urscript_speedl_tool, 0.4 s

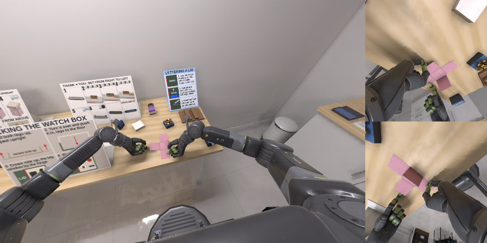R -97 583 332, -94 26 -22, 25 97 6, 0, tips 33 78 95, 28 110 121, 5 41 64, -10 38 59, -22 37 55. L -185 581 371, 94 25 21, 25 -97 6, 0, tips 33 -78 95, 29 -110 121, 5 -41 64, -10 -38 58, -22 -37 55. Base. Camera 654, 0 73 68, 100 0 0

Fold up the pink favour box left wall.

speedl(in_tool([0.000, 0.009, 0.003, 0.00, 0.00, 0.00]), a=5) # right
rq_move(255) # right
set_thumb([0.000, 0.000, 0.000]) # right
set_index([0.000, 0.000, 0.000]) # right
set_middle([0.000, 0.000, 0.000]) # right
set_ring([0.000, 0.000, 0.000]) # right
set_little([0.000, 0.000, 0.000]) # right
speedl(in_tool([0.003, 0.006, 0.045, 0.00, 0.00, 0.00]), a=5) # left
rq_move(255) # left
set_thumb([0.000, 0.000, 0.000]) # left
set_index([0.000, 0.000, 0.000]) # left
set_middle([0.000, 0.000, 0.000]) # left
set_ring([0.000, 0.000, 0.000]) # left
set_little([0.000, 0.000, 0.000]) # left
set_base([0.000, 0.000, 0.000])
